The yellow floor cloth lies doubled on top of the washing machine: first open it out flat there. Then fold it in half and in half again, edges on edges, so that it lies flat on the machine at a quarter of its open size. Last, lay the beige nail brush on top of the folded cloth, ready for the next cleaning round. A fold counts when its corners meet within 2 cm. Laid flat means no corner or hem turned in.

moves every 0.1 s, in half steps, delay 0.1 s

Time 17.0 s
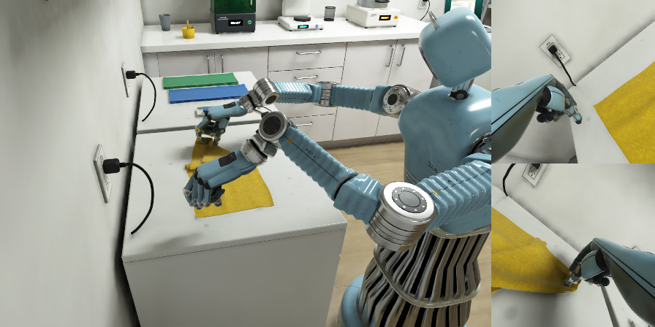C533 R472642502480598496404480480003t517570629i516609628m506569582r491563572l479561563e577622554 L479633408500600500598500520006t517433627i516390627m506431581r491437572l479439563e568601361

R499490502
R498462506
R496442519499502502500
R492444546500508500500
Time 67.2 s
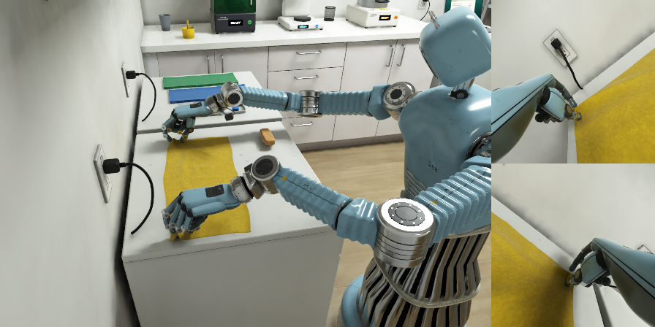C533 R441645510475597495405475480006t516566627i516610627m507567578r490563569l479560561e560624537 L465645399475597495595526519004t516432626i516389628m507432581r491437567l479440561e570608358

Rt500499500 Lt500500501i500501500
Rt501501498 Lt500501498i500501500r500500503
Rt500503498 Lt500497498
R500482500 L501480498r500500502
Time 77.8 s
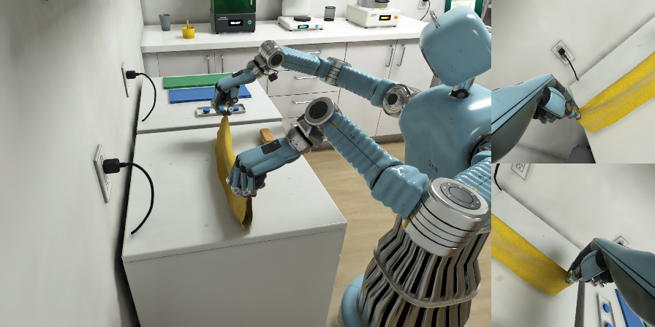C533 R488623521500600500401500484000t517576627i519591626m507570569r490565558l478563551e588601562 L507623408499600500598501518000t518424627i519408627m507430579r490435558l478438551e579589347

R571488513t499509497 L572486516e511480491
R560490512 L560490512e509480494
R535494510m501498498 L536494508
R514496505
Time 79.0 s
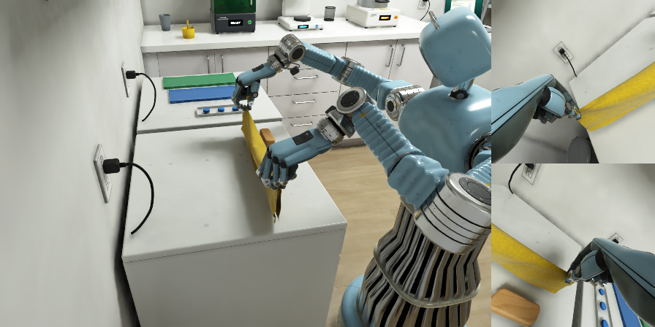C533 R501621523501600500401501484000t517576627i519591626m507570568r490565558l478563551e597605566 L520621411500600500598500518000t518424627i519408627m507430579r490435558l478438551e581586345

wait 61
R474516492 L475516495
R447532485 L448532488
R434540486 L435542484
R436542490 L437544486
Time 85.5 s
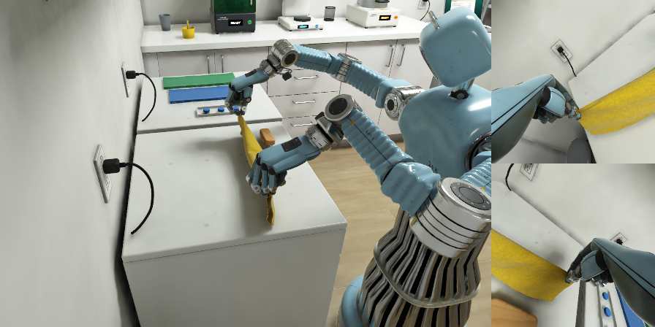C533 R491627521502600500401502484000t517576627i519591626m507570568r490565558l478563551e592599564 L510627409501600500598499518000t518424627i519408627m507430579r490435558l478438551e579590346

R436544490 L436546487
R434546486 L434548486e486526513
R434548483 L435546484e488522514
R438544484 L440544485
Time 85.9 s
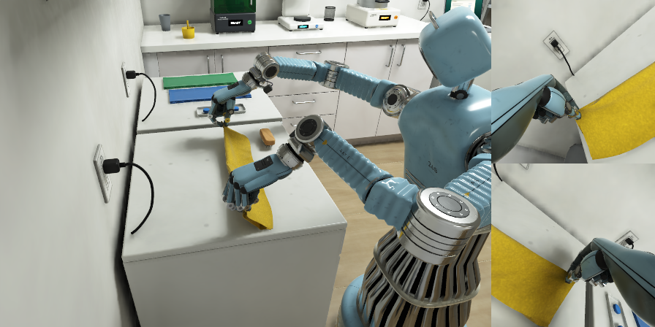C533 R479636519502600500401502484000t517576627i519591626m507570568r490565558l478563551e583605559 L497636406501600500598499518000t518424627i519408627m507430579r490435558l478438551e577595348

R448538488 L448538488
R458532490 L458532490
R477518494 L477516494
L495504497
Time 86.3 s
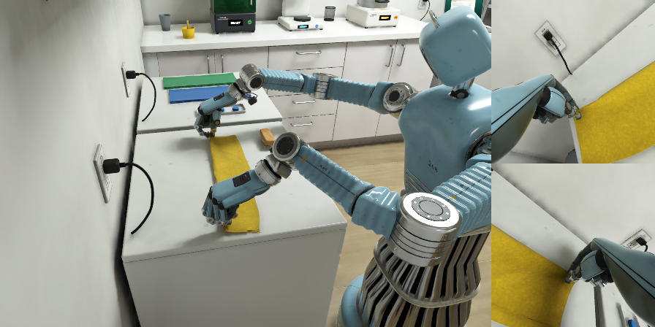C533 R468644517501600500401501484000t517576627i519591626m507570568r490565558l478563551e572614552 L487644404501600500598499518000t518424627i519408627m507430579r490435558l478438551e574600352

hold
R501498498
hold
hold
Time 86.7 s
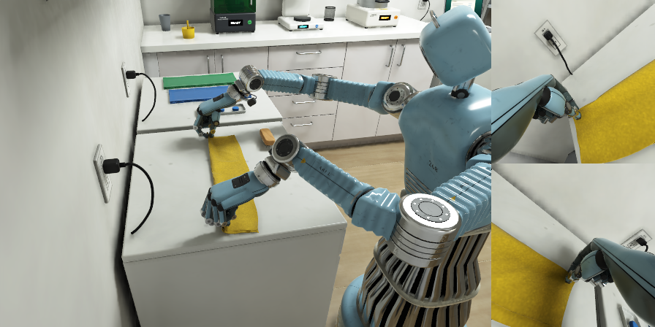C533 R468644516501600500401501484000t517576627i519591626m507570568r490565558l478563551e572614552 L487644404500600500598500518000t518424627i519408627m507430579r490435558l478438551e574600352

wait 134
Rt500510496m500499498 Lm500501497
Rt499509497i500496499m500498499r500500501l501500501 Lt499492497i501505498r500500501l500500501
Rt499501500i498507501m500498505r500499506l502498504 Lt499498499i499494500m500501499r500501506l501501505
Rt499496500i497517501m500498511r500499510l501499506 Lt499506500i498484501m500501502r500501510l502501509
Rt499491500i498519501m500499508r500499511l501500506 Li498482501r500501511l502501509
Rt498488500m500500506l501500504 Lt498507500i498487500
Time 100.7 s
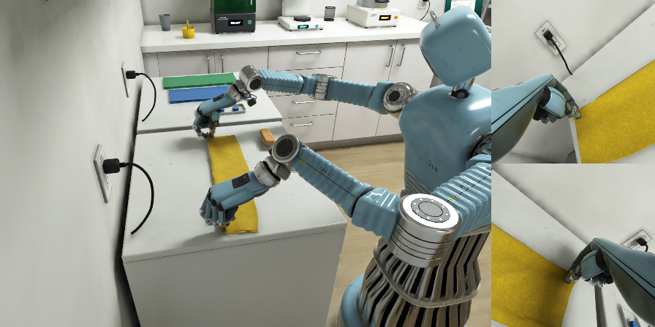C533 R468644516501600500401501484000t518573627i517603627m507569574r490563566l479561556e572614552 L487644404500600500598500518000t518426627i517397627m506431581r490437566l479439558e574600352

Rt499497500m500501503l501500502 Lt499505501i499495500r500501504
Rt499496501m500500505r500500502l501500502 Lt499504500r500500502l501500501
Rt500503500l501500502 Lt499504500
Rm500500502 Lt500500498
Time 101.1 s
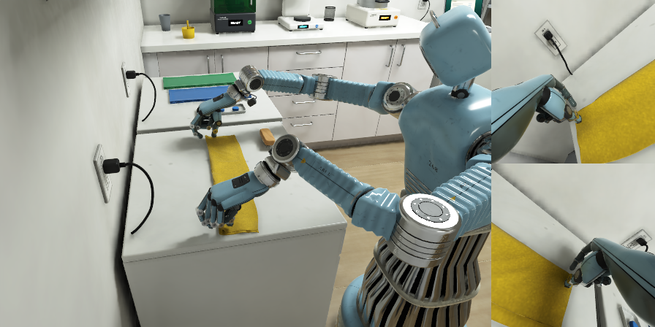C533 R468644516501600500401501484008t516565629i516611628m507570579r490563571l479561560e572614552 L487644404500600500598500518007t516433629i516388627m507431581r490437571l480439562e574600352

Rt501504498m500498500l501500502
R504476498500502500500t500502498 L503480499
R507440493500506500500 L504452498
R520434478497522501500t499501499 L519444484499504502500
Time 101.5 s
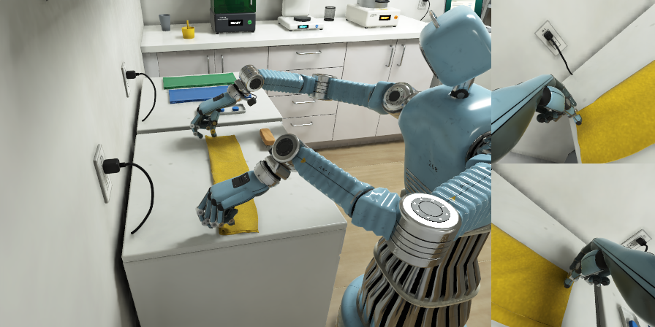C533 R468640516501600500401501485008t517566627i517611628m507570581r490563572l480561562e572612552 L487641404500600500598500518009t517434627i516388628m506430581r491437572l480439563e574598351

R538458456496542499500 L540460467499508504500
R547480443496552499500 L554480454499510504500e558482438
R551488440494556501500 L559494446499512504500
R551494440493556500500 L562500446501512506500
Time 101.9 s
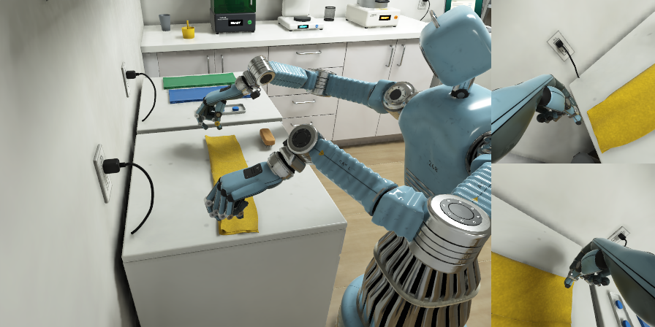C533 R476632506500600496402500517008t517566626i517611628m507570581r490563572l480561562e567611548 L496633396497600499599504511008t517434627i516388628m506430581r491437572l480439563e586594339

R551494440494556501500 L564502447501512506500
R549494444496550502500e444506437 L559504451499512504500
R540494452497542501500e453486445 L548504458499510504500
R535496456496538499500e460450455 L542502464501508503500
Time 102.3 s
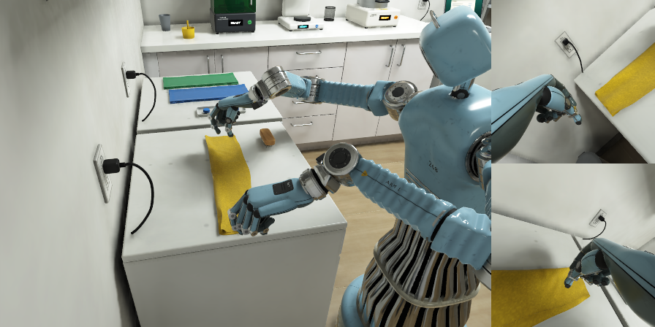C533 R486630495495600493414499551008t517566626i517611628m507570581r490563572l480561562e558613539 L507633385492600499600508504008t517434627i516388628m506430581r491437572l480439563e599594329

R535496456497536501500e469402464 L541502465501508503500
R536496459497536501500e475380458 L542502464501508503500
R535494463497538501500e480382447 L542502464501508503500
R540496460497542501500e483384430 L547504460499510504500
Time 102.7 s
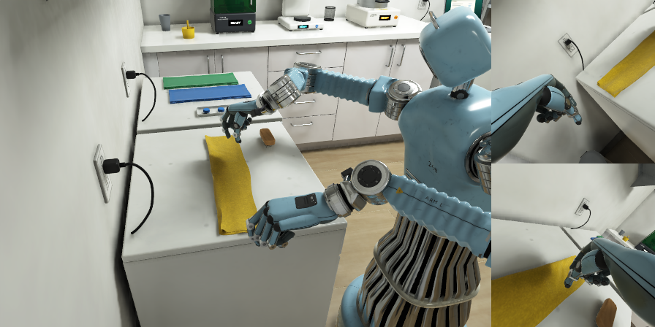C533 R494630484490599492435500576008t517566626i517611628m507570581r490563572l480561562e550588527 L517634376489599500599511496008t517434627i516388628m506430581r491437572l480439563e618589323

R547494450496550502500 L556504451501512506500
R553490442496556502500e490404388 L560502449501512506500
R552490439498556503500e497416381 L559502451501510506500
R541490455499544504500e501450411 L545502463501508503500
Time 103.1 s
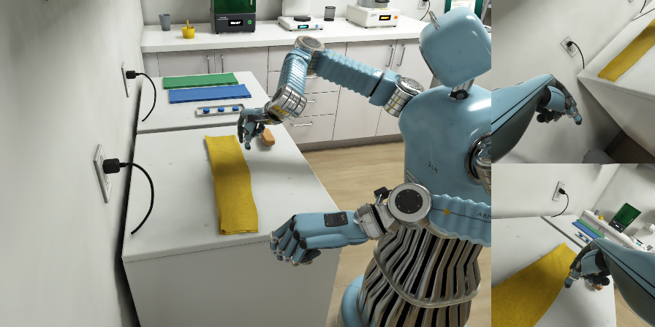C533 R504628473484599494469500595008t517566626i517611628m507570581r490563572l480561562e548568504 L529635366484599501598516488008t517434627i516388628m506430581r491437572l480439563e640580322

R519496479500520500500e501482457 L520500485
R503502495e500498490
R499502502
Rt500501500 Lt500499500
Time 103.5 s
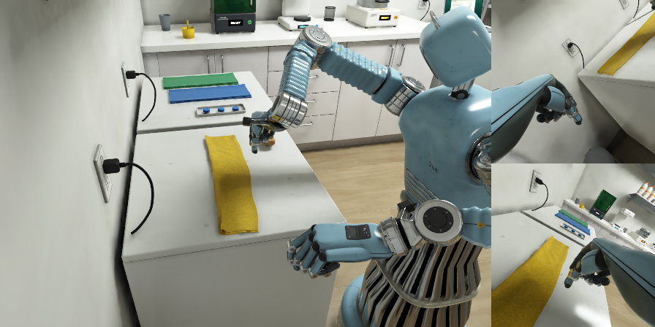C533 R508628469483598497483500599008t517566626i517611628m507570581r490563572l480561562e548565499 L533635362483599502597517485008t517434627i516388628m506430581r491437572l480439563e643579323

R501500498m499500500
hold
R501504498
hold
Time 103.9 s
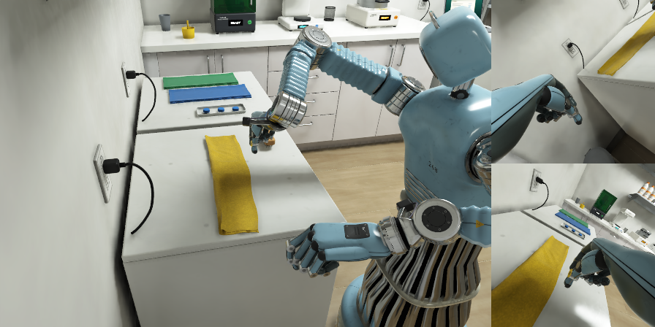C533 R508628469483598497483500599008t517567627i517611628m506570581r490563572l480561562e548566499 L533635362483599502597517485008t517434627i516388628m506430581r491437572l480439563e643578323

hold
hold
R477516491t499495501i500505500m501499500e500494478
R451534483500502500500e499494453
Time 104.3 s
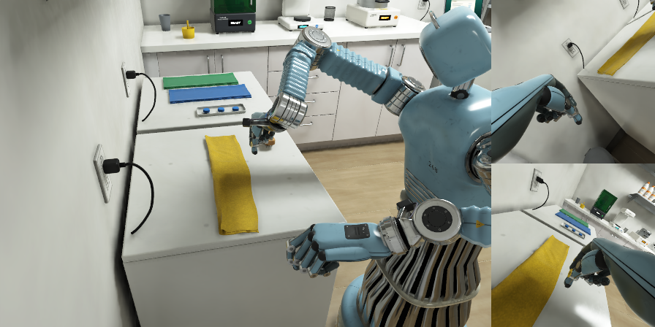C533 R507629468483598497483500598008t517566627i517612628m506570581r490563572l480561562e547565496 L533635362483599502597517485008t517434627i516388628m506430581r491437572l480439563e643578323

R439542479t499496500e496502439
R436542480e495512441
R445540484e490526452
R459540486
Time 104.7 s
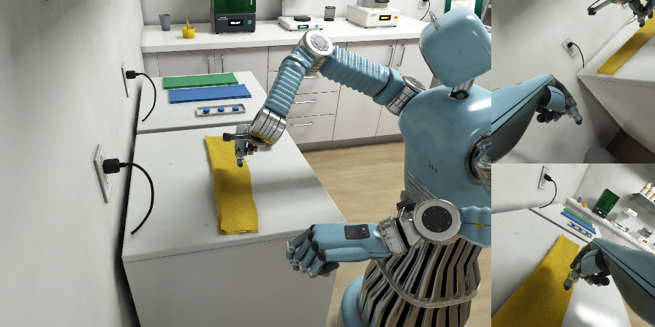C533 R493638464484599497484500599014t517562627i517616628m506569581r490563572l480561562e546569484 L533635362483599502597517485008t517434627i516388628m506430581r491437572l480439563e643578323

R476538493
R491536499
R500528500499500502500
R500520500
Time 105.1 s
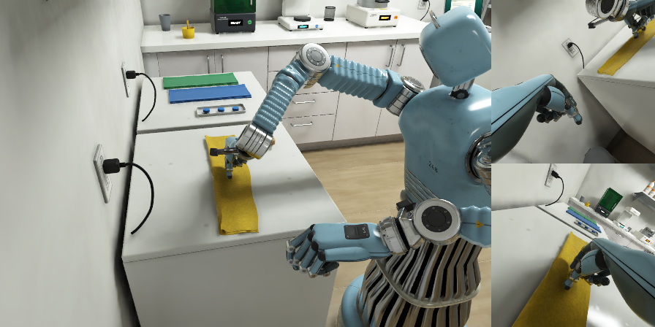C533 R489646463483599497484500599014t517562627i517616628m506569581r490563572l480561562e544574481 L533635362483599502597517485008t517434627i516388628m506430581r491437572l480439563e643578323

hold
R500512500
Ri499500501
Rt499499500
hold
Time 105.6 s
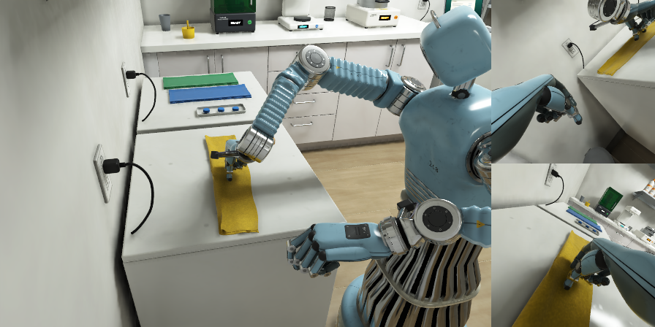C533 R489647463482598497484500599014t517562627i516616627m506569581r490563572l480561562e544574481 L533635362483599502597517485008t517434627i516388628m506430581r491437572l480439563e643578323

hold
Rt499499500
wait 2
Rt499505499i500495501
hold
Rt499505499
Rt499505502i500495501
Rt499505500i500495501
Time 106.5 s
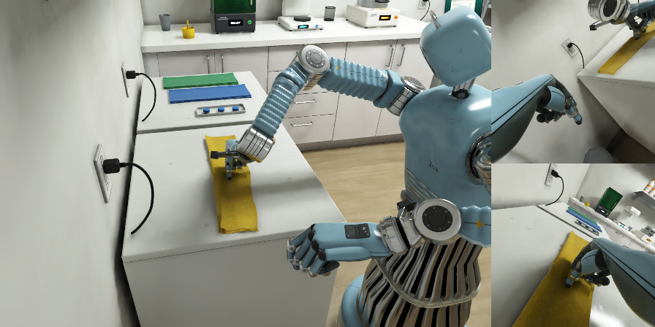C533 R489647463482598498484500599006t517568627i516612627m506569581r490563572l480561562e544574481 L533635362483599502597517485008t517434627i516388628m506430581r491437572l480439563e643578323

Rt499506499i500495500
Rt499499500i500495500
Ri500495501
Ri500495501
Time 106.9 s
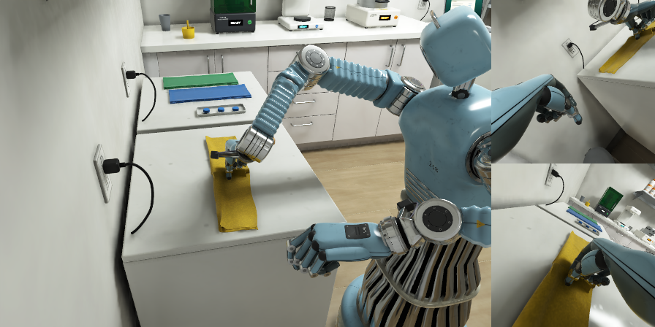C533 R489647462482598497484500599000t517571628i516608627m506568582r490563572l480561562e544574481 L533635362483599502597517485008t517434627i516388628m506430581r491437572l480439563e643578323

Ri501495500
hold
Ri500495500
hold
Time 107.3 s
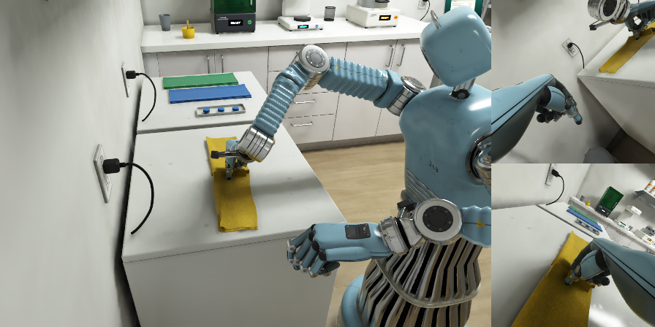C533 R489647462482598497484501599000t518571628i517604627m506567582r490563572l480561562e544574481 L533635362483599502597517485008t517434627i516388628m506430581r491437572l480439563e643578323

Ri500496500
Ri501495500
hold
hold
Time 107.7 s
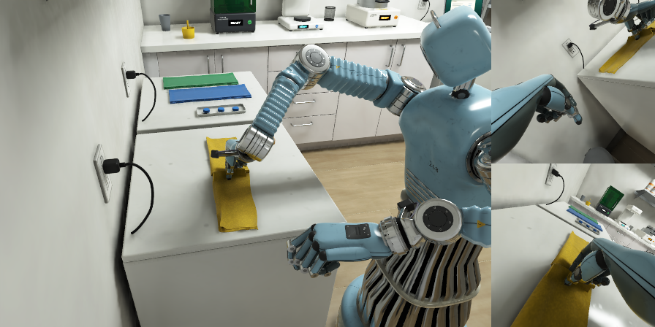C533 R489646462482598496484501599000t517570628i517601627m507568581r490563572l480561562e544574481 L533635362483599502597517485008t517434627i516388628m506430581r491437572l480439563e643578323

Ri500495500
hold
Ri500495500
Ri500495500
hold
Ri501495500
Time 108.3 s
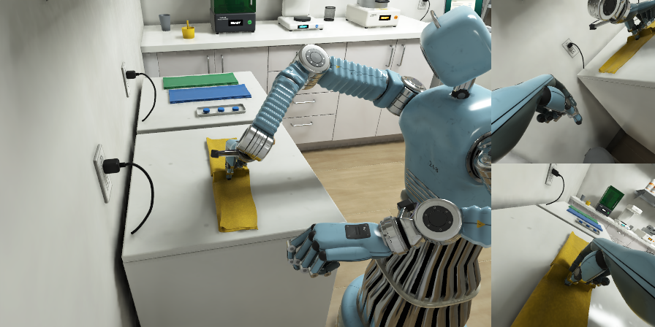C533 R489646462482598496484501599000t517570628i518597628m507568581r490563572l480561562e544574482 L533635362483599502597517485008t517434627i516388628m506430581r491437572l480439563e643578323

Ri501495500
Ri501495500
Rt499502500i500499500
Rt500513496i501492497m500500498r500500497l500500498
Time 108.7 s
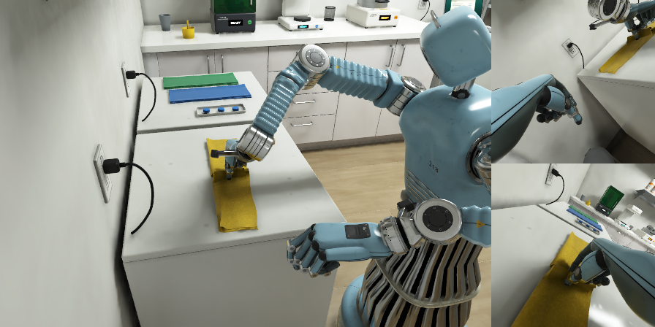C533 R489646462482598496484501599000t517570628i519593628m507568581r490563572l480561562e544574482 L533635362483599502597517485008t517434627i516388628m506430581r491437572l480439563e643578323

Rt500518494i502486494m501499496r500499496l501500497
Rt500519493i503483493l501500496
Ri503484494m500499496r500500496l501500497
Rm500499496r500500496l501500497
